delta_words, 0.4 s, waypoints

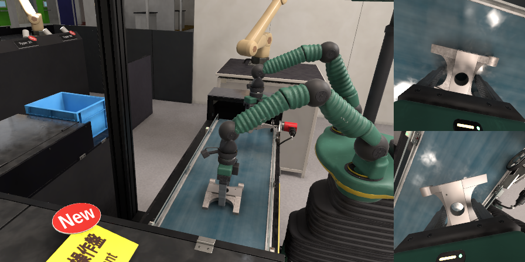R 300 555 1358, 0 100 0, 87 0 50, 67. L 120 662 902, 0 100 0, 24 0 97, 92. Base. Camera 680, 1 41 91, 100 -3 0

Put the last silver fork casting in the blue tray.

R up 2 tipaway 0 close 10 L right 1 close 40 B500500500
